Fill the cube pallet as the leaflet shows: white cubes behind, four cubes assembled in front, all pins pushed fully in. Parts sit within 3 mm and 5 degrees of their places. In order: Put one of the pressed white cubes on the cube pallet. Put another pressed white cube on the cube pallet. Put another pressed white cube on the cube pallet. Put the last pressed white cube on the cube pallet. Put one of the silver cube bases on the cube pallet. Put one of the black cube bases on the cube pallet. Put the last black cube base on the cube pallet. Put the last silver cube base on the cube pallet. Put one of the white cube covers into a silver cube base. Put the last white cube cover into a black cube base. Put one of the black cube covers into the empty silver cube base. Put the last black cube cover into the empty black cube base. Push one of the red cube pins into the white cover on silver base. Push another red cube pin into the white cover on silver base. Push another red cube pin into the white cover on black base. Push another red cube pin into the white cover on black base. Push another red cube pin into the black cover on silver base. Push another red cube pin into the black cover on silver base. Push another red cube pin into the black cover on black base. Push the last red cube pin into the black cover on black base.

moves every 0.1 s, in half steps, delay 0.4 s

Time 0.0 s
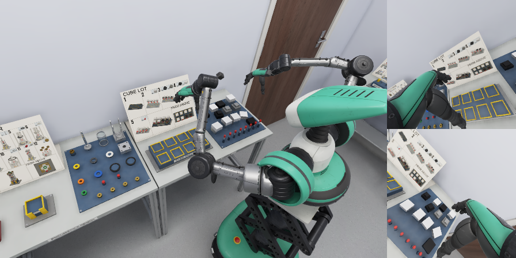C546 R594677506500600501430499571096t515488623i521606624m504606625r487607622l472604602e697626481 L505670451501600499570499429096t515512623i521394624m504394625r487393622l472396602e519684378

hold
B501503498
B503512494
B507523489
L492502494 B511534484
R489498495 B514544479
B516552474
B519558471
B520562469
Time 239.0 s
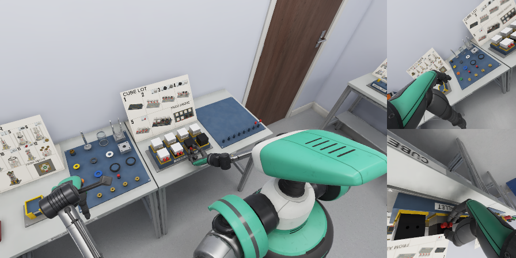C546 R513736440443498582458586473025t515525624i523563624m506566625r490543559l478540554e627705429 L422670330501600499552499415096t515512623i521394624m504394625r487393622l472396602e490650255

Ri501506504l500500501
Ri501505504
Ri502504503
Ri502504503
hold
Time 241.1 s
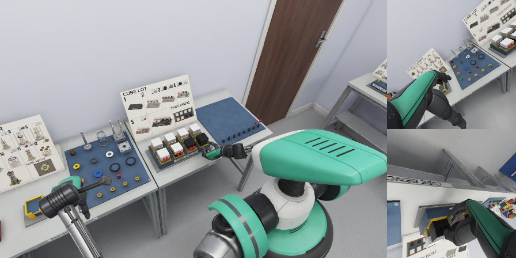C546 R535734447459523588448574456025t515527624i524567625m506567625r490541566l478539560e645701430 L422670331501600499552499415096t515512623i521394624m504394625r487393622l472396602e490650255

R566490548466520503500
R567490551468522504500
R567490551468522504500
R567490551466520503500
R566490550466520503500
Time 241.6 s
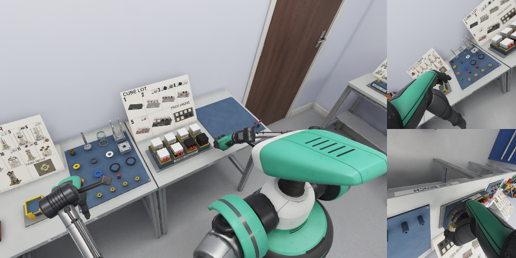C546 R552733458472546585437558448025t515527624i524567625m506567625r490541566l478539560e660692428 L422670331501600499552499415096t515512623i521394624m504394625r487393622l472396602e490649255

R566492550466520503500
R568492549466522503500
R567490551466522503500
R567490551466520503500
R567490551468520504500
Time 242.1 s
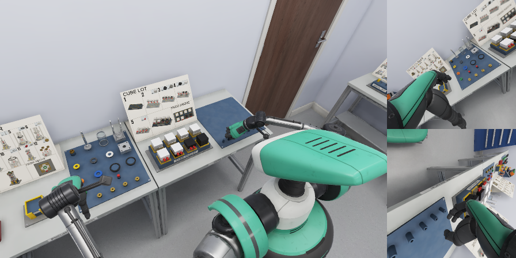C546 R572730472486571570424538447025t515527624i524567625m506567625r490541566l478539560e672683425 L422670331501600499552499415096t515512623i521394624m504394625r487393622l472396602e490649255

R567492551468520504500
R569492552466522503500
R568492553466522503500
R567492553468520504500
R566492550471520503500e477498518
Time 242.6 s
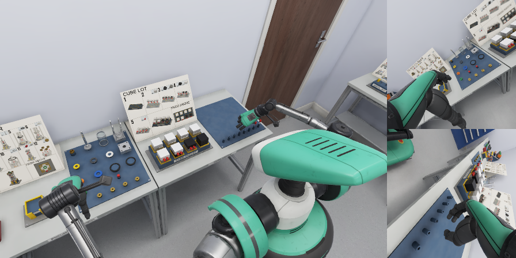C546 R591728484494588547413519454025t515527624i524567625m506567625r490541566l478539560e676679423 L422670331501600499552499415096t515512623i521394624m504394625r487393622l472396602e490649255

R561494546471518501500
R544508534480514500500
R524520519488508502500
R512518507494504499500
R504508502
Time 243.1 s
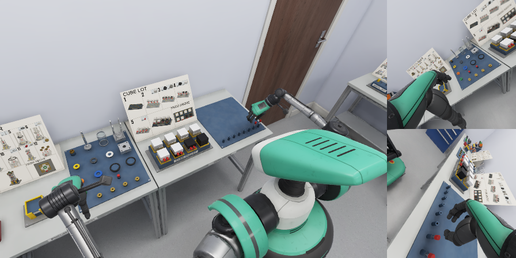C546 R609727496496598520405503468025t515527624i524567625m506567625r490541566l478539560e673680425 L422670331501600499552499415096t515512623i521394624m504394625r487393622l472396602e490649255

R500502500
hold
hold
hold
hold
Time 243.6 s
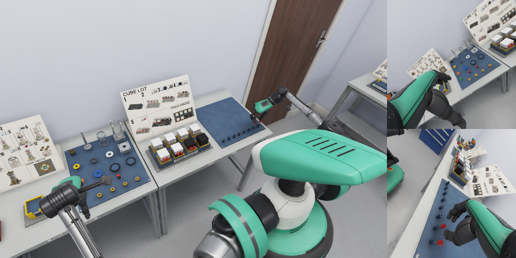C546 R614730499496599511404499473025t515527624i524567625m506567625r490541566l478539560e668681428 L422670331501600499552499415096t515512623i521394624m504394625r487393622l472396602e490649255

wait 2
R502512501
R502526501
R500530500
R498526499
R500516500
R500506500
hold
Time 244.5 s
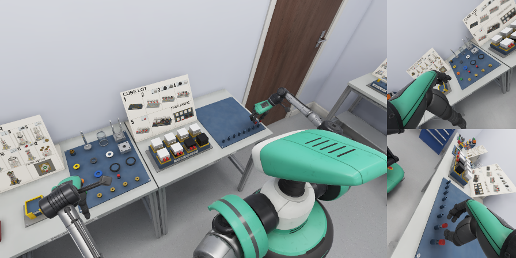C546 R614732499497599512404500473025t515527624i524567625m506567625r490541566l478539560e668682428 L422670331501600499552499415096t515512623i521394624m504394625r487393622l472396602e490649255

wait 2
Rt500504500i500496500m501495500
hold
Rt500504500i500496500m500495500
Rt500504500i500496500m500495500
Rt500504500i500496500m500495500
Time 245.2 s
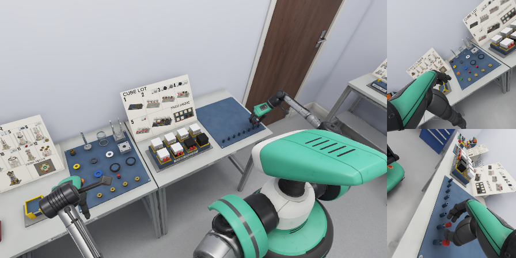C546 R614737499497599512404500473025t515527624i524567625m506567625r490541566l478539560e667683427 L422670331501600499552499415096t515512623i521394624m504394625r487393622l472396602e490649255

Rt500504500i500496500m500495500
Rt500504500i500496500m500495500
Rt500504500i500496500m500495500
Rt500504500i500495500m500494500
Rt500501500i499500500m500499500
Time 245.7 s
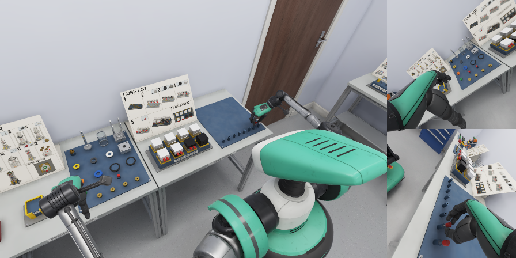C546 R614737499497599512404500473014t515532624i524562625m506560625r490541566l478539560e667683427 L422670331501600499552499415096t515512623i521394624m504394625r487393622l472396602e490649255

Rt500505498i499498499m500498498l500500499
Rt501510496i499497498m499497497r500500497l501500497
Rt501512496i499494498m499495497
Rr500500497
Rr500500497l501500498
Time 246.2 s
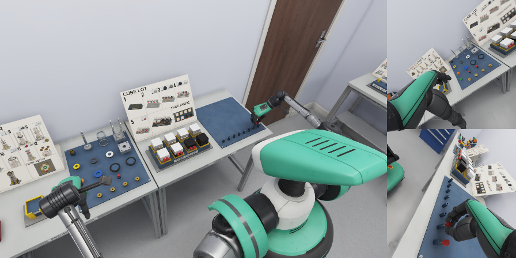C546 R614736499497599512404500473005t515535625i524557626m507553626r490541566l478539560e667683427 L422670331501600499552499415096t515512623i521394624m504394625r487393622l472396602e490649255

Ri498493497m500498499l501500498
R501488498r500500497l500500498
R501470498r500500497l500500498
R500456500
R500452500r500501497l500501498
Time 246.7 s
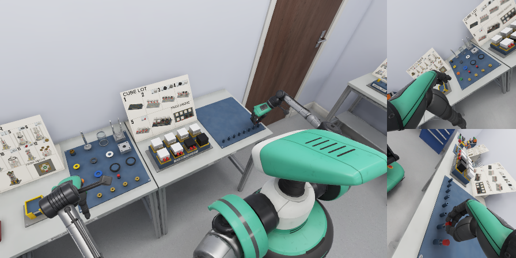C546 R614737499497599512404500473001t515538624i524558626m506551624r490541562l479539556e667683427 L422670331501600499552499415096t515512623i521394624m504394625r487393622l472396602e490649255

R496458494504500500500
R487470486509496499500
R475486472516490498500m500499500r499501499l500501499
R461498459525484498500
R453506452529480497500
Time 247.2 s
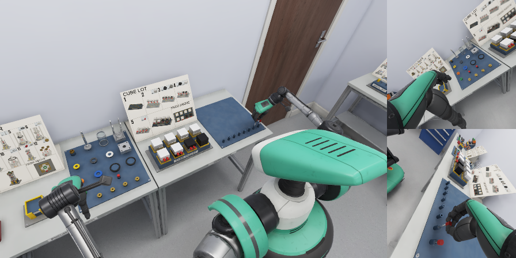C546 R614729499496599512404500473001t515538624i524558625m506551624r490541558l479540553e668681427 L422670331501600499552499415096t515512623i521394624m504394625r487393622l472396602e490649255

R453508447531478498500r500501499l500501499e534484477
R453510447532478496500
R452510449532480496500
R450510448531480498500
R452508449531480498500
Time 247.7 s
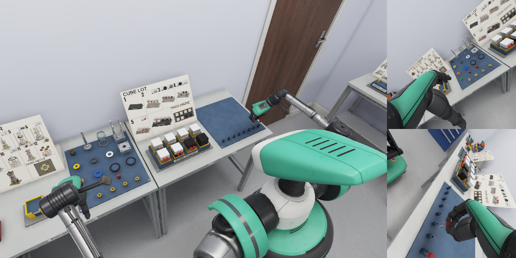C546 R606725492497596529407508463001t515538624i524558625m506552625r490542557l478541552e676679423 L422670331501600499552499415096t515512623i521394624m504394625r487393622l472396602e490649255

R454510450532478496500
R454510450532478496500
R453510452532480496500
R453510452532480496500
R454510450531478498500
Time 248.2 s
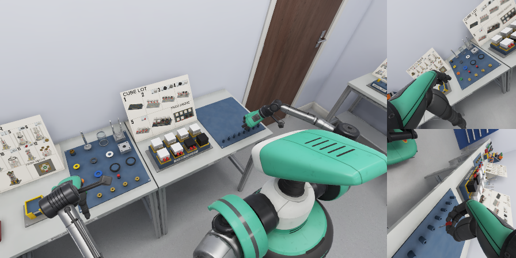C546 R594727481493585552415522452001t515538624i524558625m506552625r490543556l478542551e681676419 L422670331501600499552499415096t515512623i521394624m504394625r487393622l472396602e490650255

R453510452531478498500
R453512452532480496500
R453510452534480497500
R453510452534480497500
R454510454532480496500i498491497
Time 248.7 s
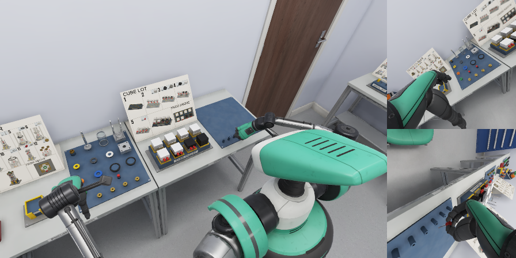C546 R580730468483565574428543446001t515538624i524558625m506552625r490543556l478542551e681678419 L422670331501600499552499415096t515512623i521394624m504394625r487393622l472396602e490650255

R454510454532480496500e470530513
R454508454532478496500
R453508453534478497500
R454510454534480497500
R454510454532480496500
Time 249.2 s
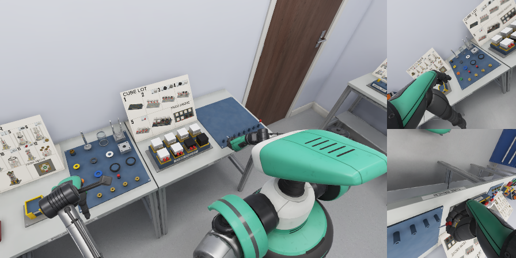C546 R568732457471544585438560449001t514538624i524558625m506552625r490543556l478542551e676686421 L422670331501600499552499415096t515512623i521394624m504394625r487393622l472396602e490650255

R454510456532480496500
R456510459532480496500
R460508466528482497500
R466508483520488498500m501500500
R471504507512492498500
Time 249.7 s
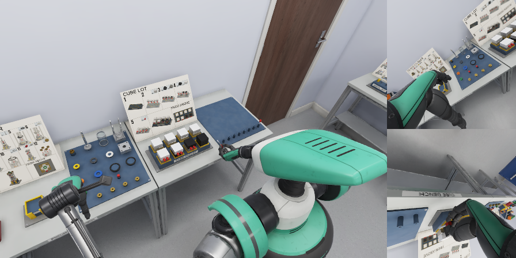C546 R554734444454517587451577460001t514538624i523558625m506552625r490543556l478542551e666696424 L422670331501600499552499415096t515512623i521394624m504394625r487393622l472396602e490649255

R479502517504496500500
R488500512
hold
hold
hold
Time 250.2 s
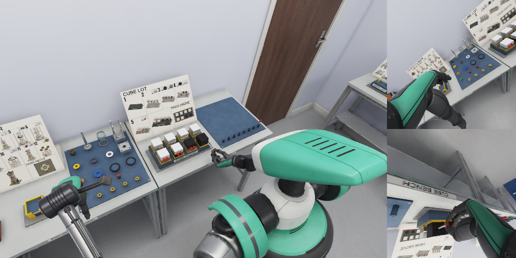C546 R543736438443500582459586471001t514538624i524558625m506552625r490543556l478542551e658703424 L422670331501600499552499415096t515512623i521394624m504394625r487393622l472396602e490649255

hold
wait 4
R499496502
R498494504497500497500
R498494504
R497496503496500498500
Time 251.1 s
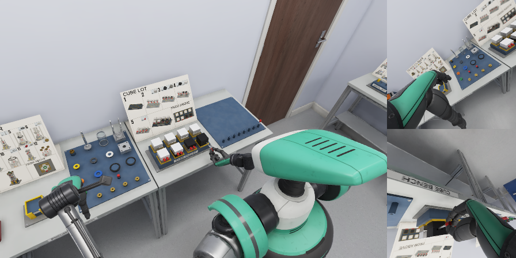C546 R542736440443500582459586471001t514538624i524558625m506552625r490543556l478542551e657703424 L422670331501600499552499415096t515512623i521394624m504394625r487393622l472396602e490649255

R498498504
R499498502498502499500
hold
hold
hold
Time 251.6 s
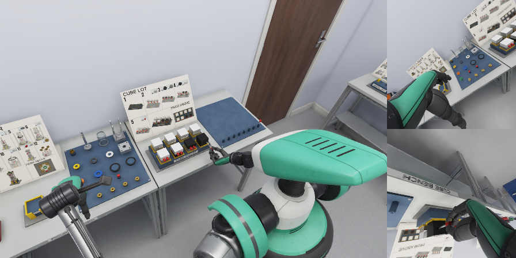C546 R541735440443503582460586469001t514538624i524558625m506552625r490543556l478542551e656702425 L422670331501600499552499415096t515512623i521394624m504394625r487393622l472396602e490649255

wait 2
R499500502
R498500506498498499500
R495498507
R496498509t503508497
hold
R498500504
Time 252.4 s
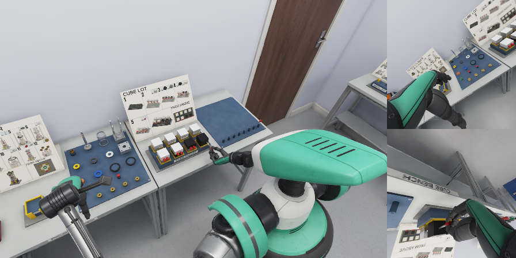C546 R541735441443503582460586469001t514538624i524558625m506552625r490543556l478542551e656702425 L422670331501600499552499415096t515512623i521394624m504394625r487393622l472396602e490649255

hold
hold
hold
hold
hold
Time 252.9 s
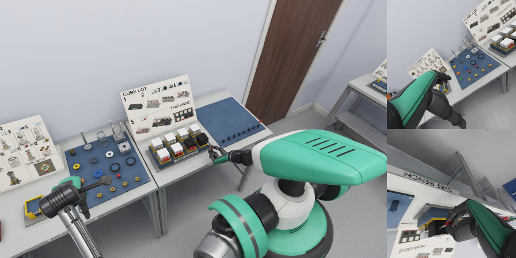C546 R540735442443504582460586468002t515538623i524558625m507552625r490543556l478542551e655702426 L422670331501600499552499415096t515512623i521394624m504394625r487393622l472396602e490649255

R489498515
R479498533501502498500
R474498539
R479500534
R484500526
R490500518
R494498508
R497498503
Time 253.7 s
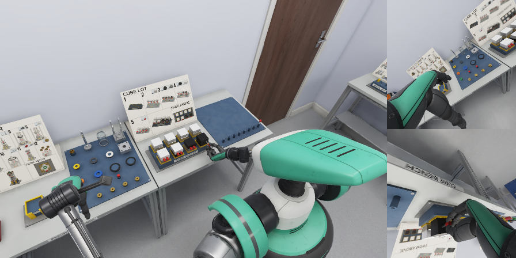C546 R537735448444504583461586469002t515538623i524558625m507552625r490543556l478542551e652702427 L422670331501600499552499415096t515512623i521394624m504394625r487393622l472396602e490649255

hold
hold
hold
Rt501504499i499495498
Rt499500500i500499500
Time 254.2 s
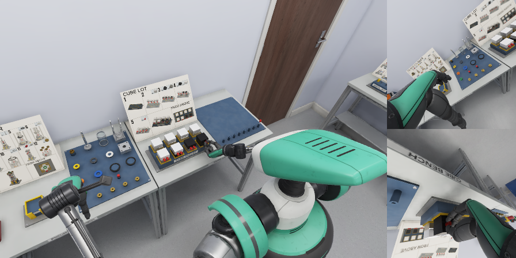C546 R534735452444504583461586469002t515538623i524558625m507552625r490543556l478542551e650701428 L422670331501600499552499415096t515512623i521394624m504394625r487393622l472396602e490649255

Rt500499500i500501500m500501500
Rt500498500i500502500m500502500
R502500501t500498500i500502500m500503500
Rt500497500i500503500m500504500
Rt500491500i500508499m500513500r500500503l500499503
Ri500506500r500499504
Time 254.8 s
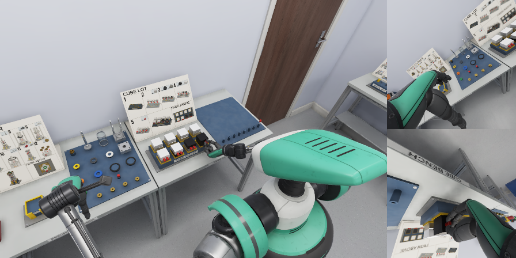C546 R534735452444504583461586469004t515537624i524559626m507552625r490543556l478542551e650701428 L422670331501600499552499415096t515512623i521394624m504394625r487393622l472396602e490649255

Rt500492501m500509501r500498507l501498506
Rl500499503
Rt501499501r500500504l500500503
Rr500500502l500500502
R509500489497502501500r500500502
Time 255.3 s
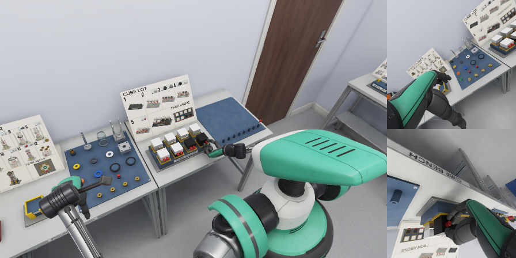C546 R534735452444504583461586469020t515530624i524566625m507563624r490542558l478541553e650701428 L422670331501600499552499415096t515512623i521394624m504394625r487393622l472396602e490649255

R523498473
R536496476491506501500r500500502l501500501
R547494503481512503500
R554492527472518503500
R557492540470520504500l500499501
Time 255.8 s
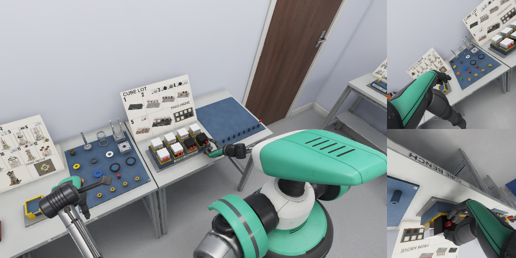C546 R535735451444505583460586468025t515526625i524567626m507567625r490541564l478540558e650701428 L422670331501600499552499415096t515512623i521394624m504394625r487393622l472396602e490649255

R556490542468520504500
R558490542468520504500
R558490542468522504500
R558492542468522504500
R558492542468520504500
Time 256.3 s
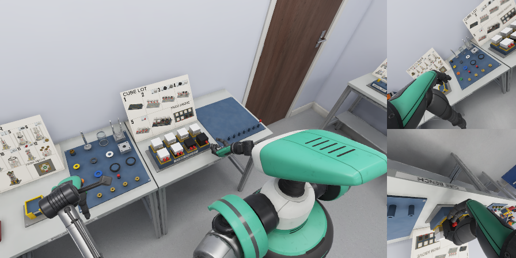C546 R548734453454518587454578459025t515526625i524567626m507567625r490541566l479540559e661696426 L422670331501600499552499415096t515512623i521394624m504394625r487393622l472396602e490649255

R557490544469520502500
R557490544468522504500
R557492544468522504500
R559492545468520504500
R559492545468520504500
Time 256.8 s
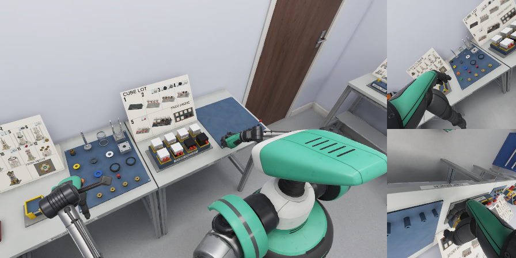C546 R564732464469542585442562448025t515526625i524567626m507567625r490541566l478539560e672687424 L422670331501600499552499415096t515512623i521394624m504394625r487393622l472396602e490649255

R559490545468522504500
R559492545468522504500
R559490545468520504500
R559492545469520502500
R558492547469522502500
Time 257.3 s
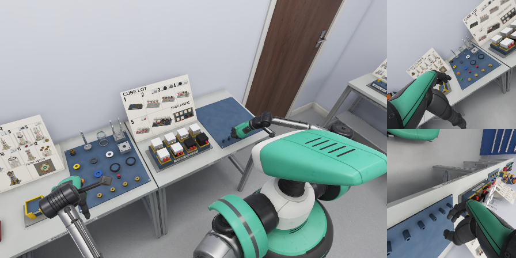C546 R580731475482564574429544445025t515526625i524567626m507567625r490541566l478539560e678680421 L422670331501600499552499415096t515512623i521394624m504394625r487393622l472396602e490649255

R558492547468522504500e492494508
R558492547468520504500
R560490548468520504500
R560492548469522502500
R560492548469522502500
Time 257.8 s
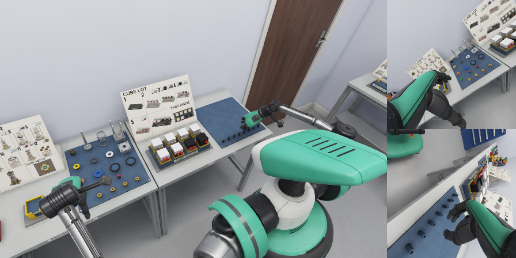C546 R594729485491581557419527449025t515526625i524567626m507567625r490541566l478539560e680678420 L422670331501600499552499415096t515512623i521394624m504394625r487393622l472396602e490649255

R558492547471520503500
R557492544471520503500
R546502535476516500500
R529516523485510500500
R514522513494506499500
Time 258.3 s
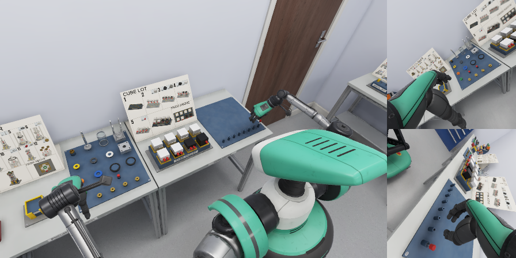C546 R611727496496595532409510460025t515526625i524567626m507567625r490541566l478539560e675678424 L422670331501600499552499415096t515512623i521394624m504394625r487393622l472396602e490649255

R507514505
hold
hold
hold
hold
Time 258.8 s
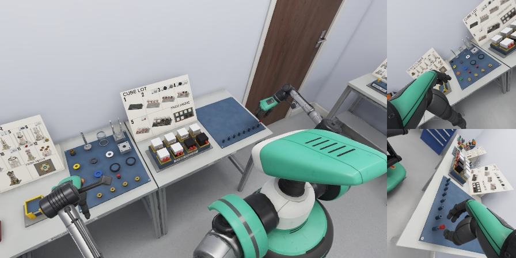C546 R622730504496599512404499472025t515526625i524567626m507567625r490541566l478539560e666680429 L422670331501600499552499415096t515512623i521394624m504394625r487393622l472396602e490649255

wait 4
R500512500498500499500
R500526500
R500530500
R500526500
R500516500
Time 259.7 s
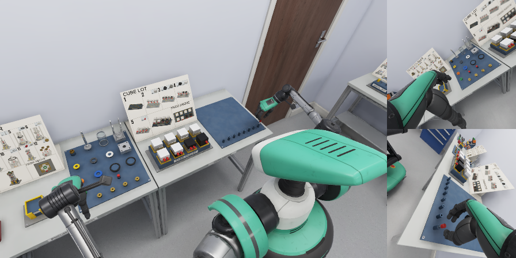C546 R623730504496599512404500472025t515526625i524567626m507567625r490541566l478539560e666681429 L422670331501600499552499415096t515512623i521394624m504394625r487393622l472396602e490649255

hold
hold
hold
hold
Rt500504500i500496500m500497500
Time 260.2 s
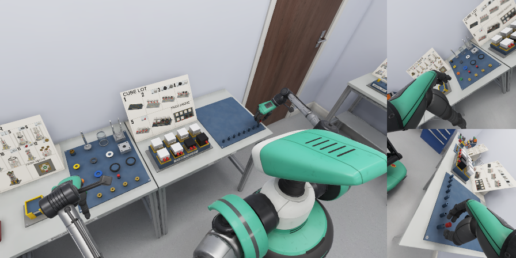C546 R623737504497599511404500472025t515526625i524567626m507567625r490541566l478539560e665683429 L422670331501600499552499415096t515512623i521394624m504394625r487393622l472396602e490649255

Rt500507500i500494500m500495500
Ri500494500m500494500
Rt500506500i500494500m500494500
Rt500506500i500494500m500494500
Rt500506500i500494500m500494500
Rt500506500i500493500m500494500
Rt500503499i499497499m500498499
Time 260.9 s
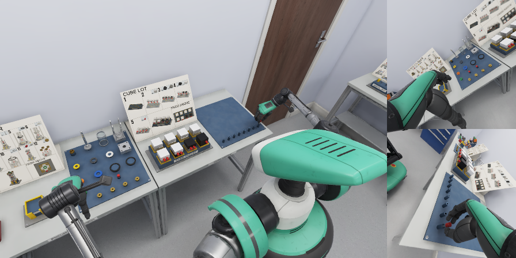C546 R623736504497599511404500472014t515533625i524561626m507561626r490541566l478539560e665683429 L422670331501600499552499415096t515512623i521394624m504394625r487393622l472396602e490649255

Rt500507497i499497498m499497498r500500499l501500499
Rt501512495i498496497m499496497r500500497l501500497
Rt501514495i499495498m499495497
Ri499494498r500500497
R500496500t501511496r500500497l501501497
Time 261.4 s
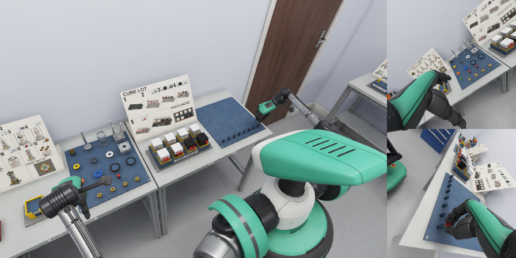C546 R623736504497599511404500472005t515536626i524555626m507556626r490541566l478539560e665683429 L422670331501600499552499415096t515512623i521394624m504394625r487393622l472396602e490649255

R500480500m500494497
R500462500r500500497
R500452500r500500497l500500498e508478501
R499452497
R490462487506496501500t500511497r500501497l500500498
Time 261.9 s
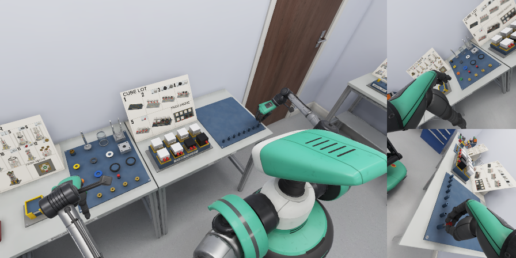C546 R623736504497599511404500472002t516539624i524555625m506556625r490541562l479540555e665683429 L422670331501600499552499415096t515512623i521394624m504394625r487393622l472396602e490649255

R481472472513492499500
R470484454520486498500
R459490439528482497500r500501498l500501499
R451494431529480497500
R449496430531478498500
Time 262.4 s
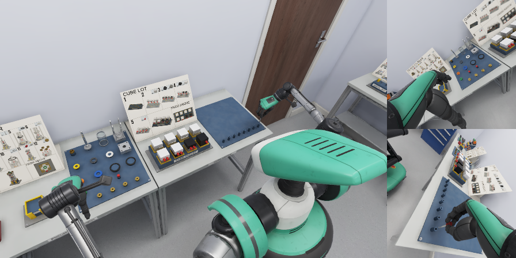C546 R621725502497599515404501471002t516539624i524555625m506556625r490541558l479540552e668679428 L422670331501600499552499415096t515512623i521394624m504394625r487393622l472396602e490650255

R449496430531478498500
R451496431531480498500
R451496431531480498500
R450498433531478498500
R450500435531478498500
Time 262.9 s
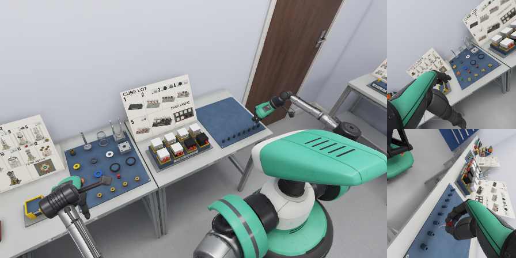C546 R609722488496592539411515457002t516539624i524555625m506556625r490542556l479541551e681675419 L422670331501600499552499415096t515512623i521394624m504394625r487393622l472396602e490650255

R448502438531478498500
R447504440532478496500
R447506442532480496500
R446508444531480498500
R444510448531478498500
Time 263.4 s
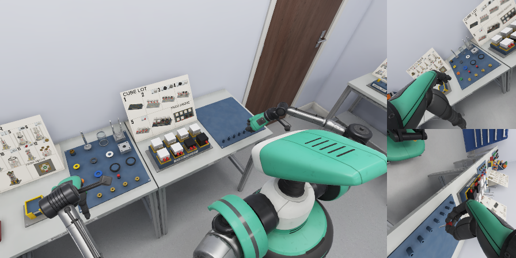C546 R596721471489577563421532448002t516539624i524555625m506556625r490542556l479541551e688671413 L422670331501600499552499415096t515512623i521394624m504394625r487393622l472396602e489650255

R443514449532478496500
R442514453534478497500e469532526
R441518455534478497500e462538527
R440518457534480497500e458546528
R438522458531480498500e451552527
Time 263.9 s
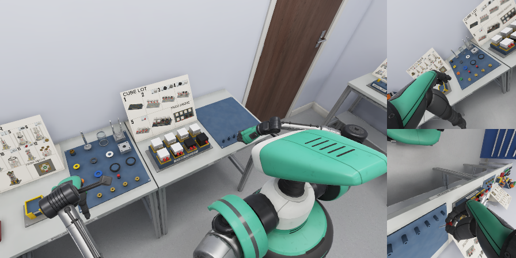C546 R580723458478556579433550445002t516539624i524555625m506556625r490542556l479541551e686673414 L422670331501600499552499415096t515512623i521394624m504394625r487393622l472396602e489650255

R439524461531480498500
R438524462534478497500
R438522462534478497500t499510496i498494498r499501500l500501500
R438522462534480497500
R440524463532480496500
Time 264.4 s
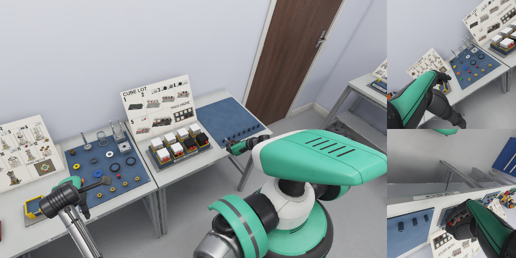C546 R564728447463532587445568451002t516539624i524555625m506556625r490542556l479541551e676685422 L422670331501600499552499415096t515512623i521394624m504394625r487393622l472396602e490649255

R443522471529482497500
R450518480525484498500
R460512498516488498500
R472506514507494499500
R485502515
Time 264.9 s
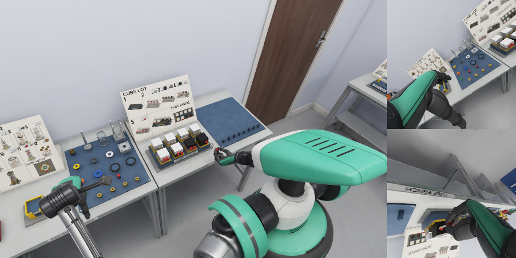C546 R546734437448508585456583465002t515538624i524554625m506556625r490543556l478542551e661700425 L422670331501600499552499415096t515512623i521394624m504394625r487393622l472396602e490650255

hold
R499498502
hold
hold
hold
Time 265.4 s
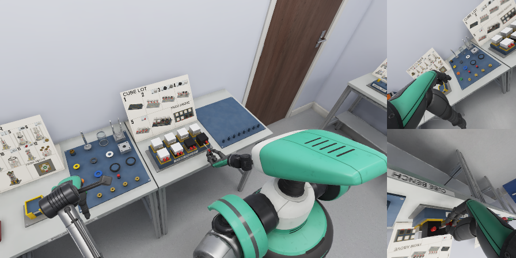C546 R538736438442501582459586470002t515538624i524554625m506556625r490543556l478542551e653704425 L422670331501600499552499415096t515512623i521394624m504394625r487393622l472396602e490650255

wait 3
R498500506502500501500
R494500513504500502500
R494500515
R495498511
R498500506
R498500504
